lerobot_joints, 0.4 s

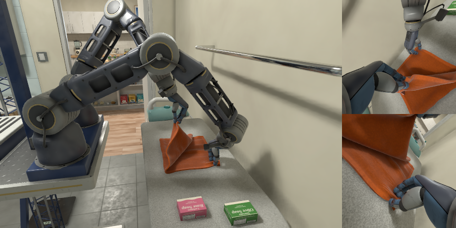R joints 13 58 5 85 42 53 -131, 731 -119 895, 0 0 -100, 0 100 0, 15, tips 12 25 105, 18 54 105, 3 52 106, -10 53 102. L joints 29 33 63 127 -84 39 93, 608 -11 1033, -17 0 -98, -98 0 17, 0, tips 15 -31 106, 17 -45 106, 4 -40 107, -11 -38 103. Torso joints 612. Camera 449 -755 1355, 16 92 -36, 98 -18 -1
{"right_j1.pos": 12.5, "right_j2.pos": 57.6, "right_j3.pos": 4.7, "right_j4.pos": 84.9, "right_j5.pos": 42.2, "right_j6.pos": 53.0, "right_j7.pos": -130.5, "right_grip.pos": 19, "right_thumb_x.pos": 12.3, "right_thumb_y.pos": 25.0, "right_thumb_z.pos": 104.8, "right_index_x.pos": 17.6, "right_index_y.pos": 53.6, "right_index_z.pos": 105.4, "right_middle_x.pos": 3.4, "right_middle_y.pos": 52.5, "right_middle_z.pos": 105.9, "right_ring_x.pos": -10.4, "right_ring_y.pos": 53.1, "right_ring_z.pos": 102.4, "left_j1.pos": 29.2, "left_j2.pos": 33.4, "left_j3.pos": 62.9, "left_j4.pos": 127.3, "left_j5.pos": -83.5, "left_j6.pos": 39.4, "left_j7.pos": 93.3, "left_grip.pos": 0, "left_thumb_x.pos": 15.0, "left_thumb_y.pos": -31.1, "left_thumb_z.pos": 105.7, "left_index_x.pos": 17.1, "left_index_y.pos": -45.3, "left_index_z.pos": 106.4, "left_middle_x.pos": 3.8, "left_middle_y.pos": -40.4, "left_middle_z.pos": 106.6, "left_ring_x.pos": -10.8, "left_ring_y.pos": -38.2, "left_ring_z.pos": 102.5, "t1.pos": 612.3}

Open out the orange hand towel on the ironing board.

{"right_j1.pos": 12.5, "right_j2.pos": 57.6, "right_j3.pos": 4.7, "right_j4.pos": 84.9, "right_j5.pos": 42.2, "right_j6.pos": 53.0, "right_j7.pos": -130.5, "right_grip.pos": 0, "right_thumb_x.pos": 12.4, "right_thumb_y.pos": 33.6, "right_thumb_z.pos": 104.9, "right_index_x.pos": 17.6, "right_index_y.pos": 45.4, "right_index_z.pos": 105.5, "right_middle_x.pos": 3.4, "right_middle_y.pos": 42.4, "right_middle_z.pos": 105.0, "right_ring_x.pos": -10.4, "right_ring_y.pos": 43.6, "right_ring_z.pos": 102.5, "left_j1.pos": 29.1, "left_j2.pos": 33.4, "left_j3.pos": 62.9, "left_j4.pos": 127.3, "left_j5.pos": -83.5, "left_j6.pos": 39.4, "left_j7.pos": 93.3, "left_grip.pos": 0, "left_thumb_x.pos": 14.3, "left_thumb_y.pos": -51.7, "left_thumb_z.pos": 97.6, "left_index_x.pos": 16.4, "left_index_y.pos": -32.2, "left_index_z.pos": 101.4, "left_middle_x.pos": 4.2, "left_middle_y.pos": -33.1, "left_middle_z.pos": 102.9, "left_ring_x.pos": -10.7, "left_ring_y.pos": -38.7, "left_ring_z.pos": 102.4, "t1.pos": 612.3}
